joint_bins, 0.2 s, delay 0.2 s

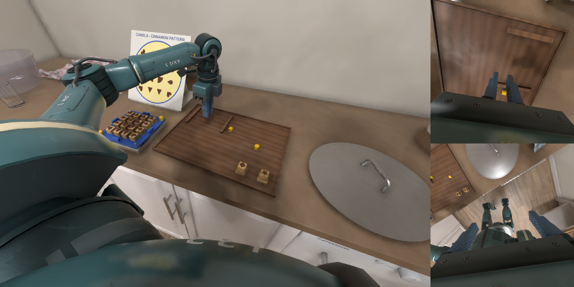R joints 161 28 -116 85 -30 109 -127, 323 -140 1361, 0 0 -100, 0 -100 0, 110. L joints 81 60 -74 87 -96 99 -54, 494 381 1000, -1 3 -100, 98 18 -1, 19. Torso joints 415. Base. Head 37 44. Camera 95 49 1346, 57 43 -70, 60 -80 0

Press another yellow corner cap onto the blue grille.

128 128 128 128 128 128 128 255 129 110 125 110 125 141 184 54 128 128 128 128 128 128
